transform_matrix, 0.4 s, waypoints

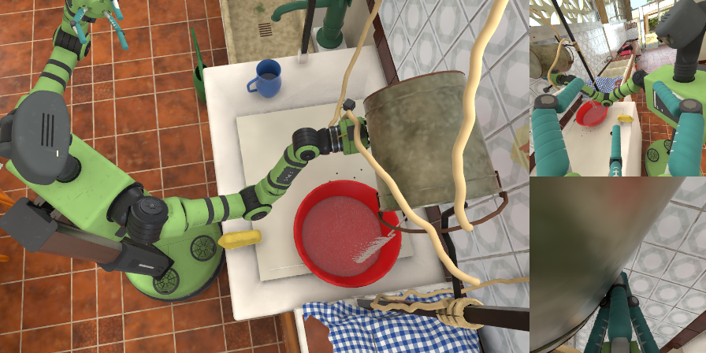R 583 -602 618, 66 -73 20, -43 -58 -69, 2. L 345 60 680, -49 -87 -7, -86 47 22, 102. Camera 100 -553 1379, 25 18 -95, 59 -81 0
right matrix: -0.618 -0.433 0.657 0.583 -0.366 -0.581 -0.727 -0.602 0.696 -0.689 0.201 0.618; gripper: 0.002
left matrix: 0.158 -0.856 -0.493 0.345 -0.167 0.469 -0.867 0.060 0.973 0.219 -0.069 0.680; gripper: 0.102

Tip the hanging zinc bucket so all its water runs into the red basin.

right matrix: -0.629 -0.429 0.649 0.582 -0.367 -0.572 -0.734 -0.600 0.685 -0.700 0.202 0.622; gripper: 0.000
left matrix: 0.157 -0.856 -0.493 0.344 -0.166 0.469 -0.867 0.061 0.973 0.218 -0.068 0.680
